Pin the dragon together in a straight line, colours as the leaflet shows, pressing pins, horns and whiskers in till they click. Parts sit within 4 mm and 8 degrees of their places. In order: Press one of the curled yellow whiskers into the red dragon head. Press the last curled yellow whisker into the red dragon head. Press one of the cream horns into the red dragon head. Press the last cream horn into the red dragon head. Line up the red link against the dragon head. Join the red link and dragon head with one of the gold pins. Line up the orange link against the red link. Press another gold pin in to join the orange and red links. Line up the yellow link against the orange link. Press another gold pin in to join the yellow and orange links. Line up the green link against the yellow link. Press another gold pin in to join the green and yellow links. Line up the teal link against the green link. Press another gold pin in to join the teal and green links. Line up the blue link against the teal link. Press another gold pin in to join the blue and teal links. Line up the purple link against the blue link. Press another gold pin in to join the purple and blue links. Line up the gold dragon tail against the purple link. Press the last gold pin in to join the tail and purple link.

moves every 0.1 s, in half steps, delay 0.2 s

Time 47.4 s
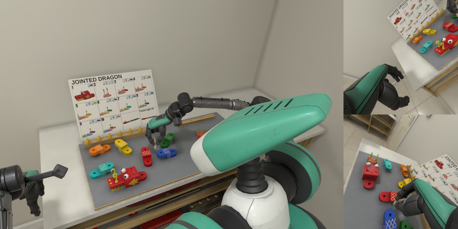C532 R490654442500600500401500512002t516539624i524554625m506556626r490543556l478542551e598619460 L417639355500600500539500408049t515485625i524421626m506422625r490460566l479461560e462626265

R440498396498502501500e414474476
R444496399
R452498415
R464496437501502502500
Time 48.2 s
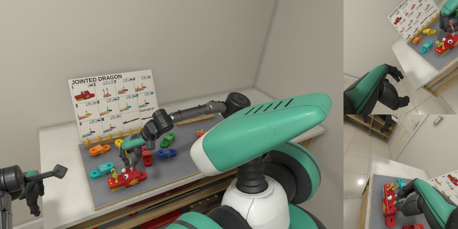C532 R471654411499600501401499514001t516539624i523554625m506556626r490543556l478542551e569612452 L417639355500600500539500408049t515485625i524421626m506422625r490460566l479461560e462626265

hold
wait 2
R511504496505500507500
R521508494509500512500
R519510495508500510500
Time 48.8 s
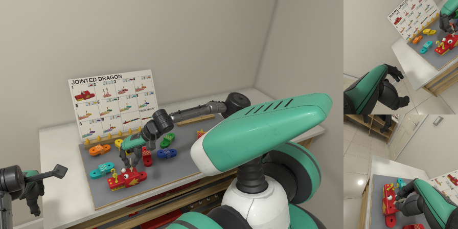C532 R471654411499600501401499514001t516539624i523554625m506556626r490543556l478542551e569612452 L417639355500600500539500408049t515485625i524421626m506422625r490460566l479461560e462626265

R511512496504500505500
R504514499503500501500
R500514500
R498508501
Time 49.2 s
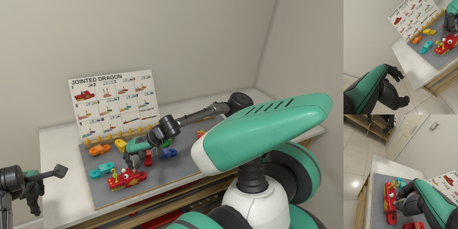C532 R474656410493600505401492514001t516539624i523554625m506556626r490543556l478542551e572613453 L417639355500600500539500408049t515485625i524421626m506422625r490460566l479461560e462626265

R500504500t499508497
hold
hold
hold
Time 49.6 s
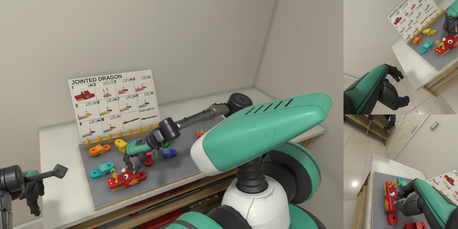C532 R474658410493600506401492514001t516539624i523554625m506556626r490543556l478542551e572614453 L417639355500600500539500408049t515485625i524421626m506422625r490460566l479461560e462626265

R502506499t499511496i499496498m499491495
R502514499
R502518499t499512496i499495499m500490495
R500516500i499496499e500500500
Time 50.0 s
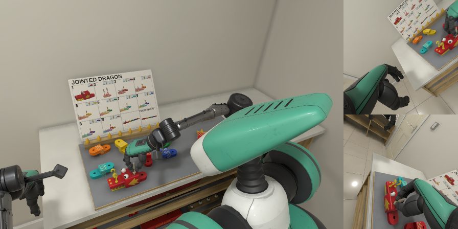C532 R474659410493600506401492514001t515539624i523553625m506556625r490543556l478542551e572614453 L417639355500600500539500408049t515485625i524421626m506422625r490460566l479461560e462626265

Rt499513495
Rt499514495i499495498m499490495
hold
hold
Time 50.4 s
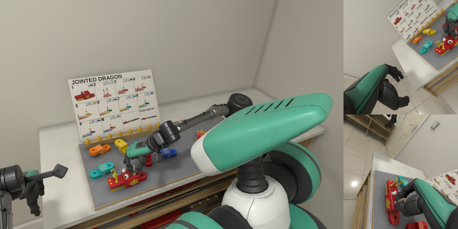C532 R474661410493600506401492514001t516539624i524553625m507556625r490543556l478542551e572614453 L417639355500600500539500408049t515485625i524421626m506422625r490460566l479461560e462626265

hold
Rt500507498i499498499m500495498
R500502500t501500500i500501500m501500500
Rt500499500m500501500
R500500500t500498500i500502500m500502500
R502492499t500498500i500502500m500502500
R500482500t500497500i500503500m500503500
R500464500t500492500i500511500m500509500r500498504l500499502
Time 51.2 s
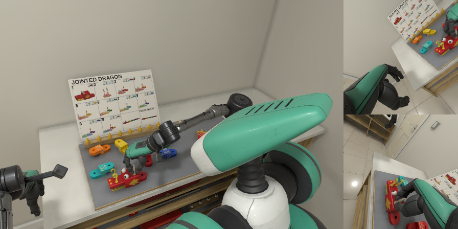C532 R474661410493600506401492514004t516537624i524554625m506557626r490543556l478542551e572614453 L417639355500600500539500408049t515485625i524421626m506422625r490460566l479461560e462626265

R502448506i500511500m500507500r500499503l500498505
R514444531t499494500i500508500r500498507l500499504
R527454562m500501500r500500504
R540478590499498498500r500500504l500500502e575506525
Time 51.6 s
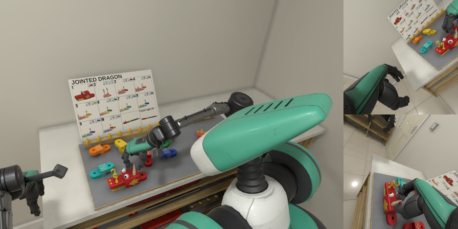C532 R474654410493600506401492514018t516531624i524563625m506565626r490542558l478540553e573612453 L417639355500600500539500408049t515485625i524421626m506422625r490460566l479461560e462626265

R547498604r500500502e582518525
R549510610499496496500r500500502e585522522
R551514609r500500502l501500502
R549512610499498498500r500500502
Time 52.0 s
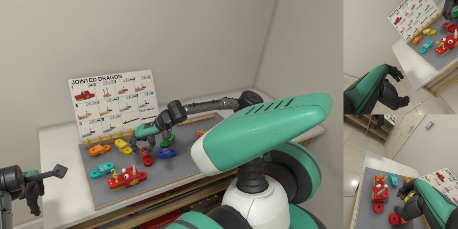C532 R481649426494600505401493513023t515528624i524566625m506566626r490541563l478540557e586613457 L417639355500600500539500408049t515485625i524421626m506422625r490460566l479461560e462626265

R550512612499498498500r500499501
R550512612r500499501l500500501
R550512612499498496500l500499501e555516499
R549512610499498496500e542512497
